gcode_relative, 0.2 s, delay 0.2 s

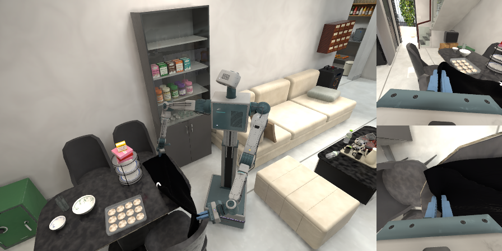R 84 -728 785, 3 -29 -96, 71 68 -18, 11. L 831 -94 1077, 39 -90 -21, -92 -40 -1, 6. Camera 1448 114 2162, -79 -28 -55, -28 96 -8

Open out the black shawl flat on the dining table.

T1 G91 G1 X0.0 Y0.0 Z0.0 A0.0 B0.0 C0.0 S7.0
T2 G91 G1 X-0.1 Y0.5 Z0.2 A-0.2 B0.0 C0.1 S6.8
